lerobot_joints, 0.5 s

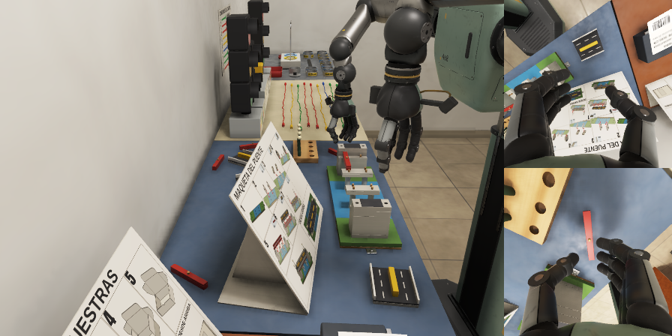R joints 102 71 -126 132 -69 -13 -62, 340 -330 79, -1 0 -100, -87 -49 0, 27, tips 0 -23 145, 23 21 147, 0 21 147, -23 21 147. L joints 149 64 -136 127 -84 24 15, 402 351 303, 0 0 -100, 64 77 0, 54, tips 0 36 145, 23 -36 147, 0 -35 146, -23 -35 146. Torso joints 720. Base. Camera 678 1081 636, -1 -90 -43, -100 2 -3
{"right_j1.pos": 102.4, "right_j2.pos": 71.3, "right_j3.pos": -126.4, "right_j4.pos": 132.3, "right_j5.pos": -68.6, "right_j6.pos": -13.0, "right_j7.pos": -62.3, "right_grip.pos": 21, "right_thumb_x.pos": 0.0, "right_thumb_y.pos": -23.3, "right_thumb_z.pos": 144.9, "right_index_x.pos": 23.0, "right_index_y.pos": 21.3, "right_index_z.pos": 146.6, "right_middle_x.pos": 0.0, "right_middle_y.pos": 21.3, "right_middle_z.pos": 146.6, "right_ring_x.pos": -23.0, "right_ring_y.pos": 21.3, "right_ring_z.pos": 146.5, "left_j1.pos": 149.4, "left_j2.pos": 63.7, "left_j3.pos": -135.9, "left_j4.pos": 127.3, "left_j5.pos": -83.8, "left_j6.pos": 23.6, "left_j7.pos": 15.0, "left_grip.pos": 43, "left_thumb_x.pos": 0.0, "left_thumb_y.pos": 36.5, "left_thumb_z.pos": 144.9, "left_index_x.pos": 23.0, "left_index_y.pos": -35.6, "left_index_z.pos": 146.8, "left_middle_x.pos": 0.0, "left_middle_y.pos": -34.9, "left_middle_z.pos": 146.3, "left_ring_x.pos": -23.0, "left_ring_y.pos": -34.5, "left_ring_z.pos": 146.5, "t1.pos": 719.8, "forward.pos": 0.0, "left.pos": 0.0, "turn_left.pos": 0.0}

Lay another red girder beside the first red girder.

{"right_j1.pos": 88.2, "right_j2.pos": 71.0, "right_j3.pos": -122.0, "right_j4.pos": 125.3, "right_j5.pos": -61.6, "right_j6.pos": -19.1, "right_j7.pos": -71.6, "right_grip.pos": 21, "right_thumb_x.pos": 0.0, "right_thumb_y.pos": -23.2, "right_thumb_z.pos": 144.9, "right_index_x.pos": 23.0, "right_index_y.pos": 21.1, "right_index_z.pos": 146.6, "right_middle_x.pos": 0.0, "right_middle_y.pos": 21.2, "right_middle_z.pos": 146.5, "right_ring_x.pos": -23.0, "right_ring_y.pos": 21.4, "right_ring_z.pos": 146.5, "left_j1.pos": 149.3, "left_j2.pos": 63.7, "left_j3.pos": -135.9, "left_j4.pos": 127.4, "left_j5.pos": -83.8, "left_j6.pos": 23.5, "left_j7.pos": 15.1, "left_grip.pos": 43, "left_thumb_x.pos": 0.0, "left_thumb_y.pos": 37.6, "left_thumb_z.pos": 145.0, "left_index_x.pos": 23.0, "left_index_y.pos": -35.2, "left_index_z.pos": 146.8, "left_middle_x.pos": 0.0, "left_middle_y.pos": -35.5, "left_middle_z.pos": 146.4, "left_ring_x.pos": -23.0, "left_ring_y.pos": -34.4, "left_ring_z.pos": 146.6, "t1.pos": 720.3, "forward.pos": 0.0, "left.pos": 0.0, "turn_left.pos": 0.0}
